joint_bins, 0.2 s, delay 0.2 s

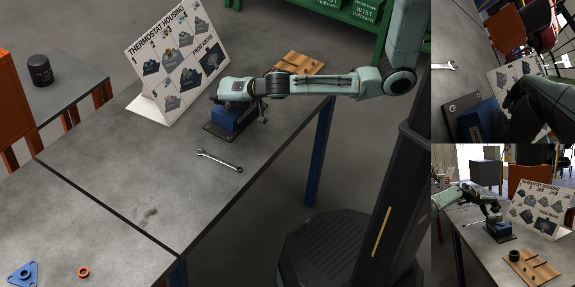R joints -53 -10 103 -42 -55 22, 453 278 90, 42 -25 -87, 78 59 21, 5, tips 22 39 129, 24 74 131, 8 52 90, -13 48 80. Torso joints 844. Camera -530 1148 1276, 53 -44 -72, -65 -76 -1

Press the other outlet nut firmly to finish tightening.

129 131 124 129 129 127 12 128 128 128 128 128 128 128 128 128 128 128 128 128
